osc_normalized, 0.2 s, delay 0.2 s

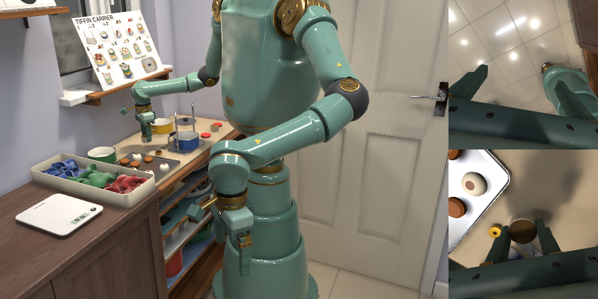R 330 -481 858, 0 0 -100, 15 -99 0, 41. L 383 524 959, 0 0 -100, 0 -100 0, 110. Base. Camera 660 1142 1489, -36 -84 -40, -91 41 -3

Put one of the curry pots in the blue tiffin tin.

[-0.133, 0.002, 0.039, -0.002, -0.001, -0.221, 0.33, 0.000, 0.000, 0.000, 0.000, 0.000, 0.000, -1.00, 0.000, 0.000, 0.000]
